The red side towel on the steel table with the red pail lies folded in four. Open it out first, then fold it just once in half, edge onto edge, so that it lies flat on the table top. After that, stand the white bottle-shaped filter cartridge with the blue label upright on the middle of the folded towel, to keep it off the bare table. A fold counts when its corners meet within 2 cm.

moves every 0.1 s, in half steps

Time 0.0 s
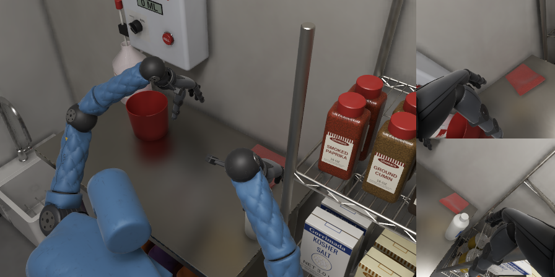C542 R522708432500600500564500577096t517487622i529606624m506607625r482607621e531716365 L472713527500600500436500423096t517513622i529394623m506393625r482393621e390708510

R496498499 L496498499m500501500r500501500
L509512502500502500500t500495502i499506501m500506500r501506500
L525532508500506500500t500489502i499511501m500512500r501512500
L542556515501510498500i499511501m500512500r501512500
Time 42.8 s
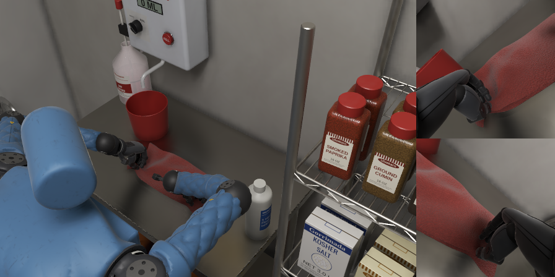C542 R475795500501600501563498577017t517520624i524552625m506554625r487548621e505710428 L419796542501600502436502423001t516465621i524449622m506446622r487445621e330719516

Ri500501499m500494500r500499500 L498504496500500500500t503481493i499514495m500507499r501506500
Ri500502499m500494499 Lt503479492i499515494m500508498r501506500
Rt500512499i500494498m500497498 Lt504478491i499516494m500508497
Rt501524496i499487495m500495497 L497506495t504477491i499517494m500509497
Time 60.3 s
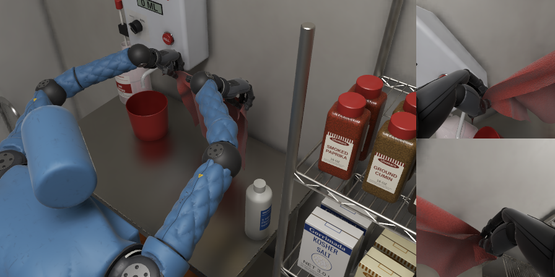C542 R515715531522596517577473557000t517539623i524555625m506556625r487548621e498678430 L460715576514596524450527418000t517458621i525441624m506443624r487445622e367695523

hold
hold
hold
hold
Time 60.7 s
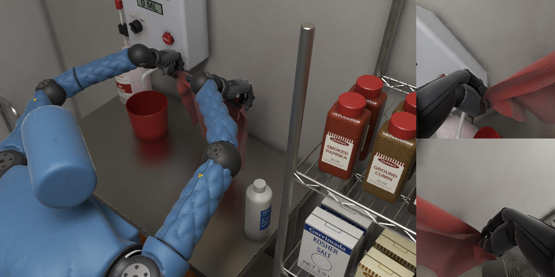C542 R515715531522596517577473557000t517539623i524555625m506556625r487548621e498678430 L460715576514596524450527418000t517458621i525441624m506443624r487445622e367695523

hold
hold
hold
hold
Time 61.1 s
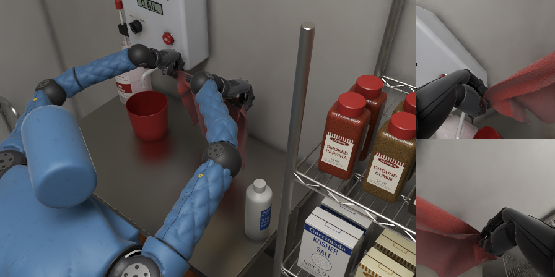C542 R515715531522596517577473557000t517539623i524555625m506556625r487548621e498678430 L460715576514596524450527418000t517458621i525441624m506443624r487445622e367695523

hold
hold
hold
R492518485499500502500e510518498 L490516487499500502500
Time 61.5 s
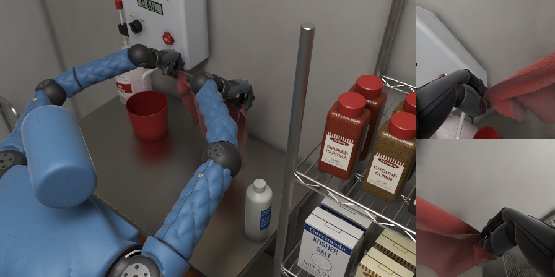C542 R515715531522596517577473557000t517539623i524555625m506556625r487548621e498678430 L460715576514596524450527418000t517458621i525441624m506443624r487445622e367695523

R482540475496500505500e521530494 L481538476495500503500e480514502
R477552468495500506500e524530494 L473552472493500505500e475516502
R474554465495500506500 L470554467493500505500e470520501
R470558461495500509500 L466558463491500505500e473524501
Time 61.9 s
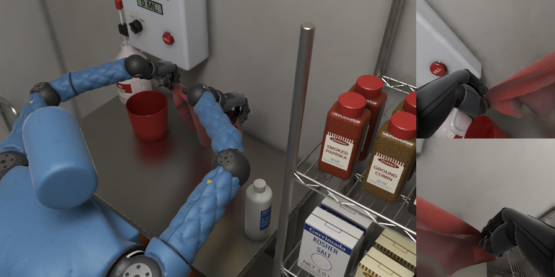C542 R510726525518597513578478558000t517539623i524555625m506556625r487548621e504683427 L455726570511597519449522417000t517458621i525441624m506443624r487445622e360698524

R468556460495500506500 L466556463492498504500e472522500
R467554459495500506500 L465554460495498503500
R465554458495502506500 L464554459493498505500
R466552456495502506500 L464550459493498505500
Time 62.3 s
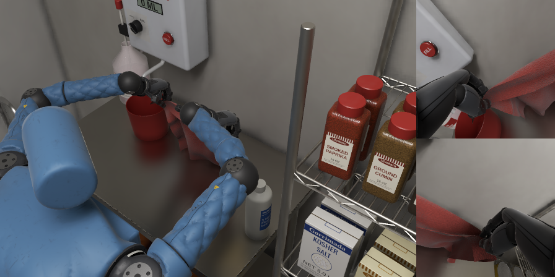C542 R502739517513599510579483559000t517539623i524555625m506556625r487548621e508688425 L447739562508599514450516415000t517458621i525441624m506443624r487445622e352703523

R465552458495500506500 L464552459495498503500
R467552459495500506500 L464552459495498503500
R467552459495500506500 L465552460493498505500
R470546461496500505500 L470546464495498503500
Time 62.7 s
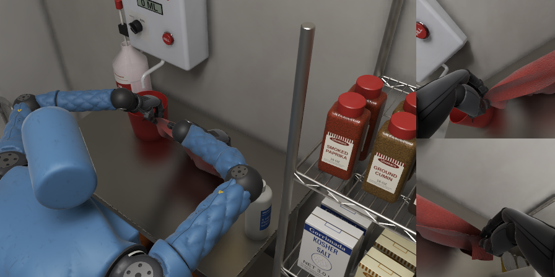C542 R494751508509599507580489559000t517539623i524555625m506556625r487548621e511692423 L439751553505599510451511414000t517458621i525441624m506443624r487445622e345708522

R475538468497500503500 L473538470495500503500
R487520481 L484520481496500502500
R496504492499500502500
R501498496
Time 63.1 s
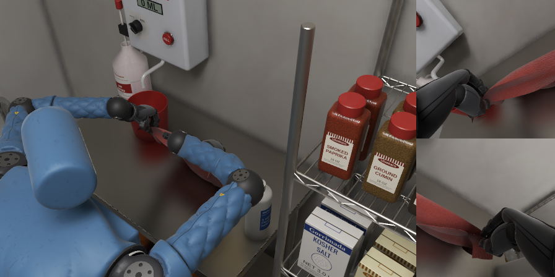C542 R490757504507600505580491559000t517539623i524555625m506556625r487548621e511695423 L435757549504600508451509413000t517458621i525441624m506443624r487445622e341710521

hold
hold
hold
hold
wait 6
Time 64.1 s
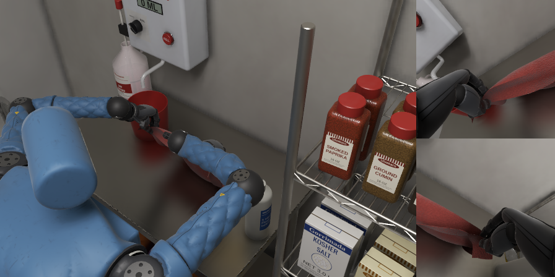C542 R490757504507600505580491559000t517539623i524555625m506556625r487548621e512695423 L435757549504600507451508413000t517458621i525441624m506443624r487445622e342710521

R507482504501498498500 L506482502501504498500
R514468512 L512466510503508500500e507484504
R517458517503496500500 L518456515503510500500e512480505
R517452520504494498500 L521452518503512497500e515482504
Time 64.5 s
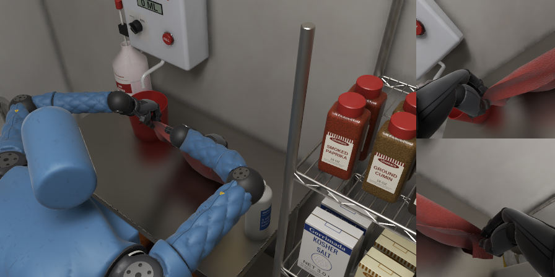C542 R492753506508600506579490560000t517539623i524555625m506556625r487548621e512692423 L437753551505600508447510415000t517458621i525441624m506443624r487445622e343707521

R522446521503494497500 L523446519503514497500
R522442524503494497500 L524440521503514497500
R522438526503494497500 L528438523504514498500
R522438526503494497500 L529438524504516498500
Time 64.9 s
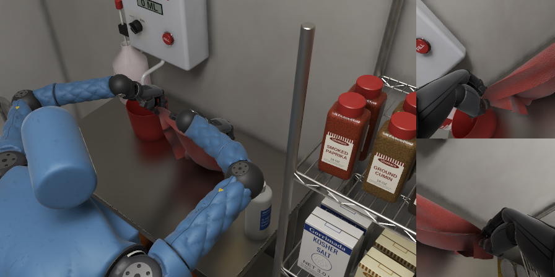C542 R498739513510599508576487564000t517539623i524555625m506556625r487548621e511687422 L443739558508599510438513422000t517458621i525441624m506443624r487445622e346703522

R527438528504494495500 L528438526504516495500
R528442529504494495500 L529442527504516495500
R527448530504488498500 L531446529503518497500
R528454532503484500500 L532454527501518498500
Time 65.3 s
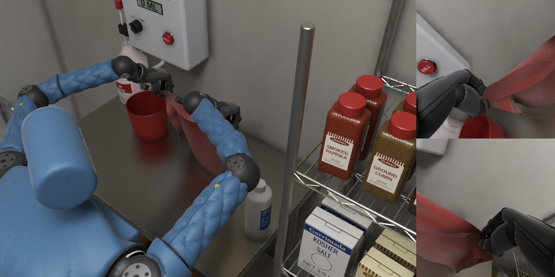C542 R504727521511599511571484569000t517539623i524555625m506555625r487548621e508682423 L450727565511599511429515432000t517458621i525441624m506443624r487445622e352699523

R531462529501484498500 L531460526501516498500
R525466526501484498500 L526468525503514500500
R519472521503486500500 L523472522504512498500
R517476517503490500500 L520474517503510497500
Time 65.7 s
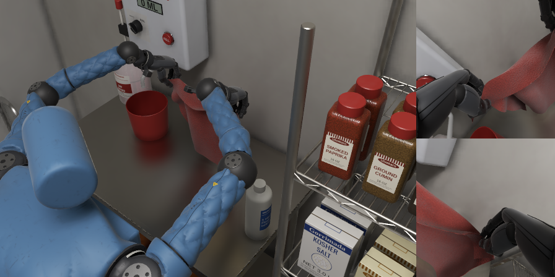C542 R509720527510599513562484577000t517539623i524555625m506555625r487548621e507681424 L456720571513599510421517440000t517458621i525441624m506443624r487445622e360697524

R514482512501492498500 L515480510501508498500e527488499
R511486509501494498500 L510486506500506500500
L506490502
hold
